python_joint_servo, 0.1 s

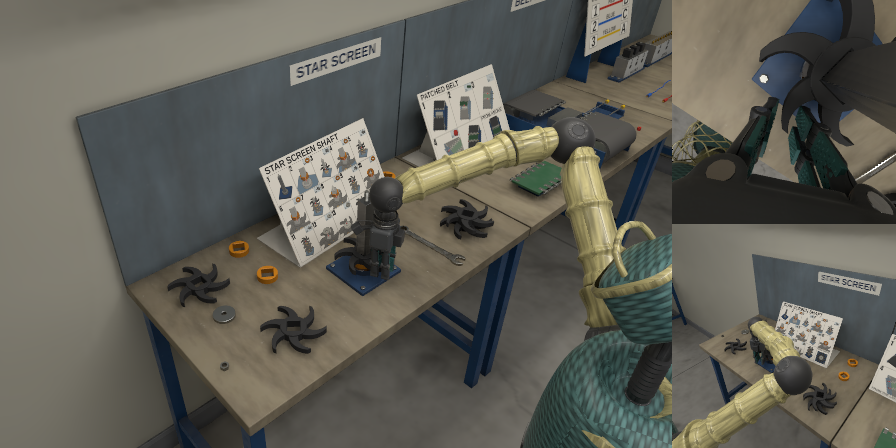R joints 143 46 45 111 122 78 41, 660 -253 67, -1 1 -100, 10 -99 -1, 26. Torso joints 329. Base. Camera 212 806 1062, 39 -70 -60, -87 -49 0
arm.servo_j([2.497, 0.810, 0.786, 1.944, 2.126, 1.354, 0.721])
arm.gripper.move(0.026)
torso.move(0.329)
base.move(0.000, 0.000, 0.000)

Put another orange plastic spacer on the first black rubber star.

arm.servo_j([2.507, 0.814, 0.787, 1.949, 2.125, 1.358, 0.724])
